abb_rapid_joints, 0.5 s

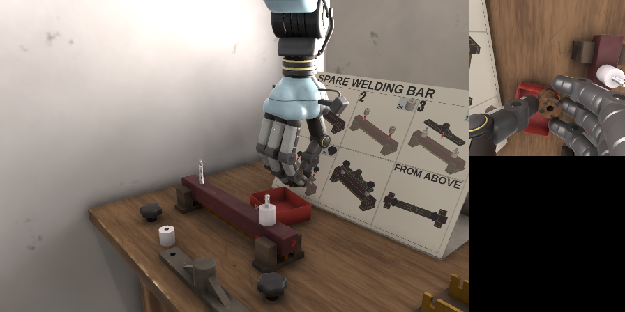R joints 56 60 25 69 -26 56 -148, 673 -574 131, 0 0 -100, -50 87 0, 24, tips 0 -21 175, 30 14 176, 0 25 179, -30 14 176. Torso joints 580. Camera -69 -401 426, 94 -7 -33, -9 -100 -3
MoveAbsJ [56.4,60.3,24.8,69.0,-25.8,56.2,-148.3], vmax, fine, tool0;
g_MoveTo 23.6;
Set_thumb [0.0,-21.4,174.5];
Set_index [30.3,14.4,176.3];
Set_middle [0.0,25.5,179.0];
Set_ring [-30.3,13.9,176.0];
Set_torso [580.1];

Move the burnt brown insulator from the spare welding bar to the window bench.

MoveAbsJ [59.3,67.1,23.2,65.6,-27.5,52.3,-152.2], vmax, fine, tool0;
g_MoveTo 8.6;
Set_thumb [0.0,-12.4,172.5];
Set_middle [0.0,10.8,174.4];
Set_ring [-30.3,14.3,176.1];
